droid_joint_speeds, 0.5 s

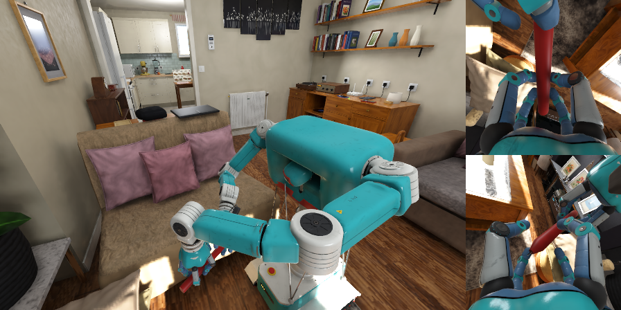R joints 41 26 -47 112 -156 43 -59, 494 26 720, 55 75 -37, 75 -64 -18, 59, tips 0 -36 123, 36 0 123, 0 36 123, -36 0 123. L joints 93 27 -76 61 -90 84 -148, 587 69 720, 0 0 -100, -94 34 0, 25, tips 0 19 122, 19 0 122, 0 -19 122, -19 0 122. Torso joints 242. Base. Camera 650 443 1293, -41 -79 -45, -88 47 -2

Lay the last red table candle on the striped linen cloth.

[-0.01, 0.00, 0.00, 0.00, 0.00, -0.01, 0.00, 0.53, 0.000, 0.000, 0.000, 0.000, 0.000, 0.000, 0.000, 0.000, 0.000, 0.000, 0.000, 0.000, 0.00, 0.00, 0.00, 0.00, 0.00, 0.00, 0.00, 0.91, 0.000, 0.000, 0.000, 0.000, 0.000, 0.000, 0.000, 0.000, 0.000, 0.000, 0.000, 0.000, 0.000, 0.000, 0.000, 0.000]
